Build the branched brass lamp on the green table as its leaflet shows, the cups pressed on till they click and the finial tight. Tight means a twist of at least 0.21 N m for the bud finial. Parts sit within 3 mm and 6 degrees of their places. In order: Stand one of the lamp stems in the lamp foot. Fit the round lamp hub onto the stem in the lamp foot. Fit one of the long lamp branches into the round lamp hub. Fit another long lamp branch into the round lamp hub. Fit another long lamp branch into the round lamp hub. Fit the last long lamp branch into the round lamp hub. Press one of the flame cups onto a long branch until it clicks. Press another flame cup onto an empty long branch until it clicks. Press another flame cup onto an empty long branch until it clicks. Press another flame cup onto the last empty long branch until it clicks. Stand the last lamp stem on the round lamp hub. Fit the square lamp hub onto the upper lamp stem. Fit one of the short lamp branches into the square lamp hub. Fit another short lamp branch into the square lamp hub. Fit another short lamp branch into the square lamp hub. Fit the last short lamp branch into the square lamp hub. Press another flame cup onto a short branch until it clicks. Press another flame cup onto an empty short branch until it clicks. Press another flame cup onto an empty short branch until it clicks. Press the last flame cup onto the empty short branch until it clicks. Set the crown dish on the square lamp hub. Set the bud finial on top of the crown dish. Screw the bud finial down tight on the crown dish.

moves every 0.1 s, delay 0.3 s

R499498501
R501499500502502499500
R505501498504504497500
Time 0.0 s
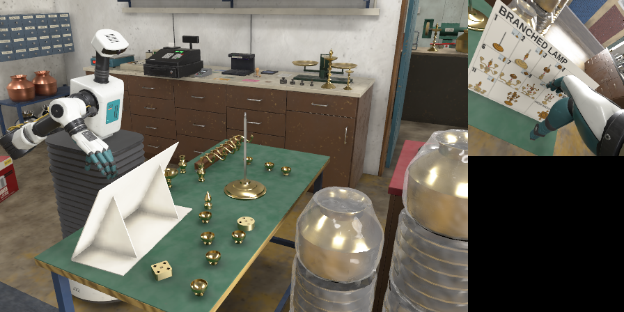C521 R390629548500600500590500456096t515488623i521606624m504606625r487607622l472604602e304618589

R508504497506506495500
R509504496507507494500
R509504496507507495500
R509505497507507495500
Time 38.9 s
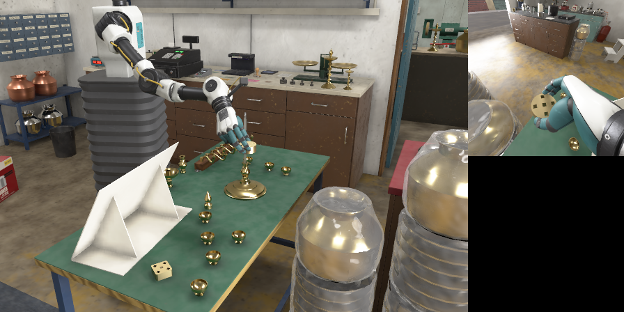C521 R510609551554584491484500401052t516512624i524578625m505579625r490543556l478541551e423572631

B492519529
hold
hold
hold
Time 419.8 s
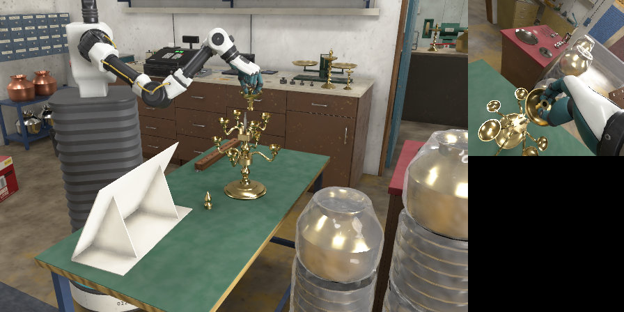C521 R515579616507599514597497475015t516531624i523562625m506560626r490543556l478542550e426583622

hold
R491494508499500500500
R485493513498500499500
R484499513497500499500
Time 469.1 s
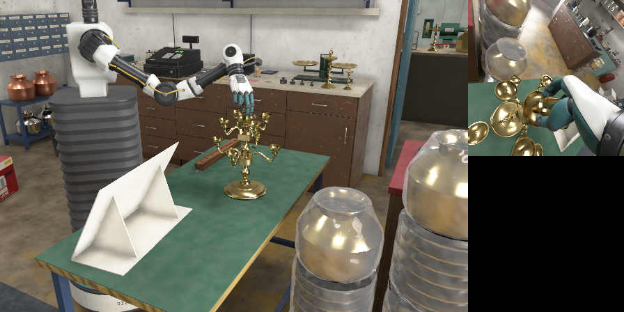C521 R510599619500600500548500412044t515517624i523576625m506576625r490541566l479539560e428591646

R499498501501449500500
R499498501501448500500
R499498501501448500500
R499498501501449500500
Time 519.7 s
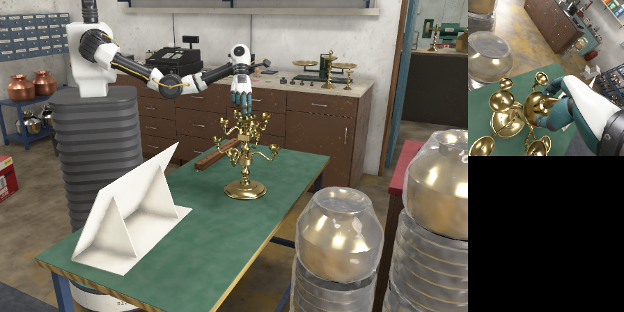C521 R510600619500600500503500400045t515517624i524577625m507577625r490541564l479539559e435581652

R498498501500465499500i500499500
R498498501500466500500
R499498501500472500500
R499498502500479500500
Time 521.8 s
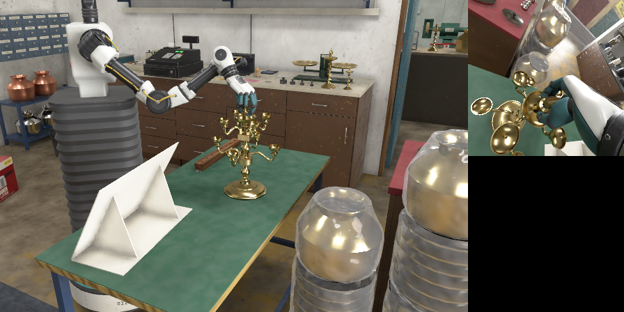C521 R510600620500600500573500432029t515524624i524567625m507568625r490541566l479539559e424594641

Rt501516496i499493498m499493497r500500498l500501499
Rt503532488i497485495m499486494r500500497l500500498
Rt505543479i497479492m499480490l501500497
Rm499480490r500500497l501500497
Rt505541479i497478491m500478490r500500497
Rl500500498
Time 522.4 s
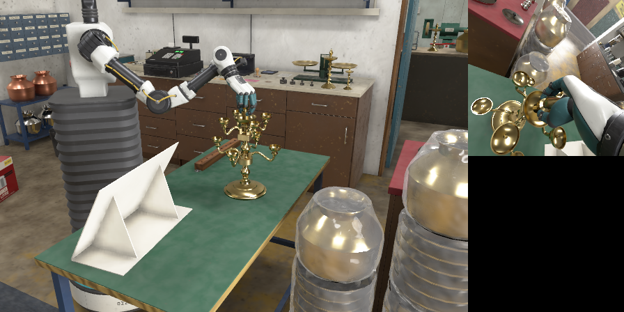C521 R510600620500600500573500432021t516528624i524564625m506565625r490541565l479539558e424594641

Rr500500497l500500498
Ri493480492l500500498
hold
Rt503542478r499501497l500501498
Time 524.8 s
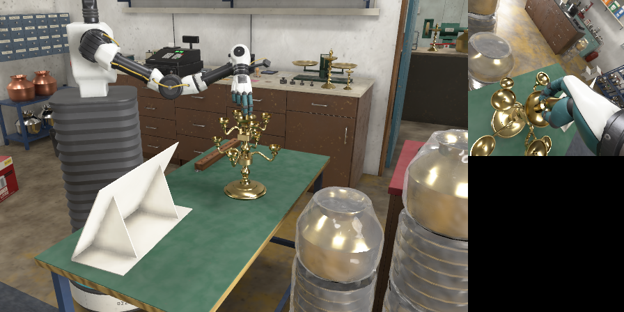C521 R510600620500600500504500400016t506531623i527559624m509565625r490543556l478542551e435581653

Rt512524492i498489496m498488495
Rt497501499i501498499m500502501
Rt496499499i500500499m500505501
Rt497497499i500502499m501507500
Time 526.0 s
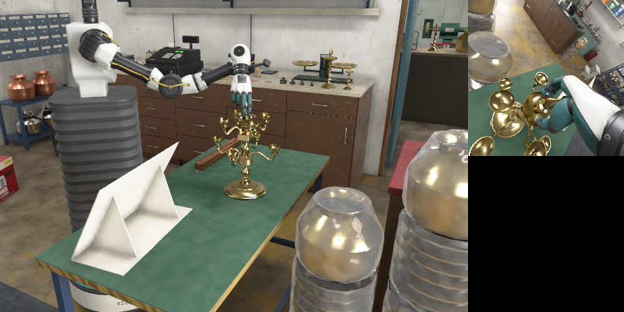C521 R510600619500600500502500400050t514513624i524578625m506578625r490540561l478539556e435581652

Rr500500502
Rr500500502
Rr500500502
R498492501
R498482501t501500500
R503473501500498500500
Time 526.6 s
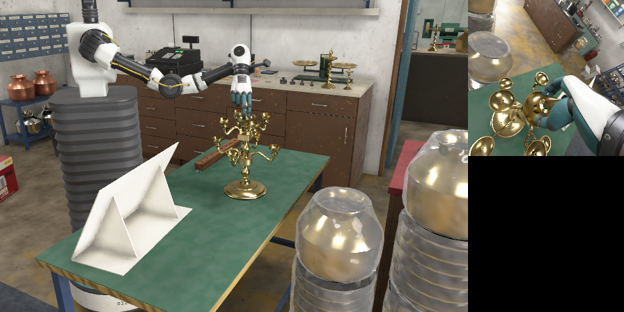C521 R510600619500600500502500400048t514515625i524578626m506578625r490540565l478539560e435581652

R511471501500495500500
R521478506500491500500
R532488514500488500500
R530492527500486499500
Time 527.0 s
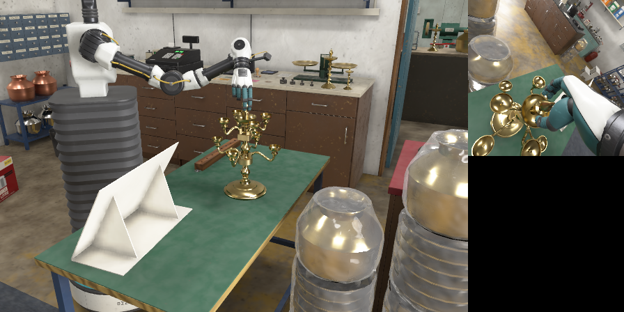C521 R511592619500600500505500400048t515515625i524578626m506578625r490540566l478539560e436577653

R517487542500485499500
R504483550500484499500
R497481550500485499500
R494485541500488500500
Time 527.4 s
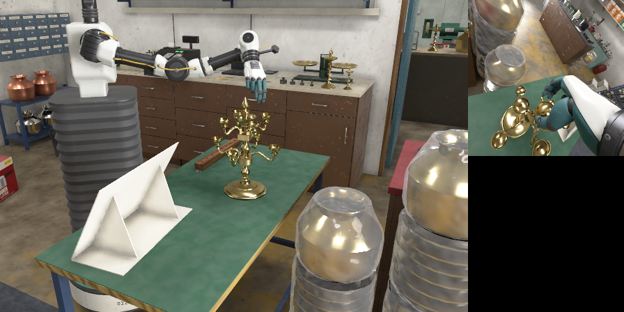C521 R523587627499600501522501403048t515515625i524578626m506578625r490540566l478539560e441564657

R494488530500491500500
R496492517500495500500
R498496508
R499498502500499500500
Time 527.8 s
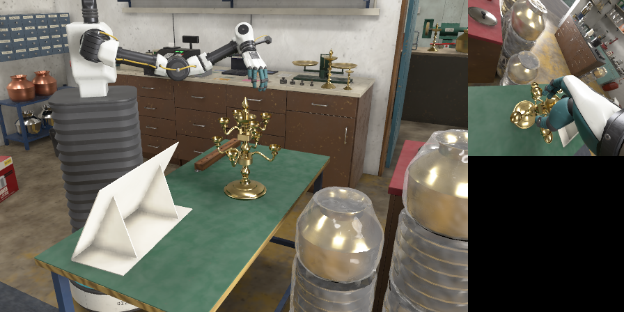C521 R523581646499600500541500409048t515515625i524578626m506578625r490540566l478539560e440565667

hold
hold
hold
R498498501
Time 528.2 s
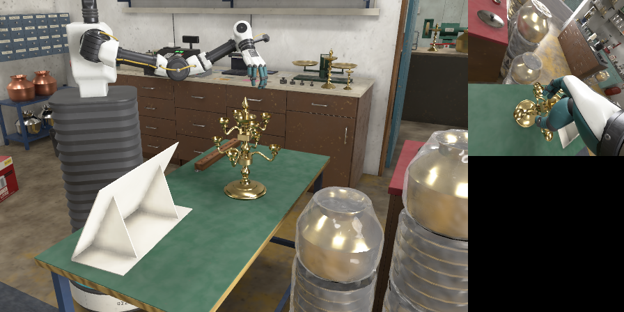C521 R523580649499600500545500411048t515515625i524578626m506578625r490540566l478539560e439566670

hold
hold
hold
hold
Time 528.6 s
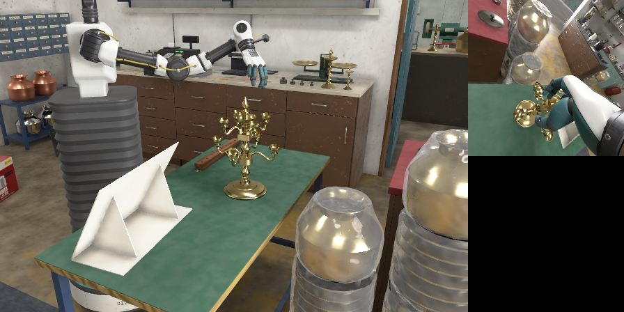C521 R523580649500600500545500411048t515515625i524578626m506578625r490540566l478539560e439566670

hold
hold
hold
hold
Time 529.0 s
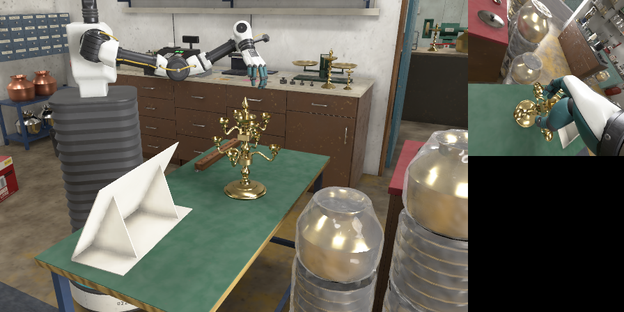C521 R523580649500600500545500411048t515515625i524578626m506578625r490540566l478539560e439566670

done
